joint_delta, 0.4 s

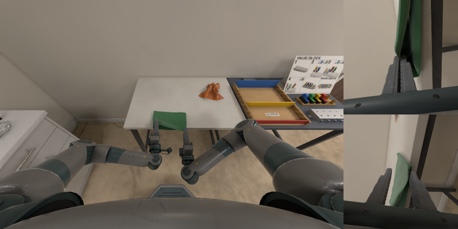R joints 53 19 -129 118 -35 -115 28, 491 -87 27, 98 0 -22, -22 0 -98, 40. L joints 39 27 -104 107 -51 -95 16, 565 102 27, 100 4 -9, -9 0 -100, 2. Torso joints 797. Base. Head 0 52. Camera 130 0 687, 61 0 -79, 0 -100 0

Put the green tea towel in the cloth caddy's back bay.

R383480512286273496522500 L500500500499500500500498 B500500500 E500500
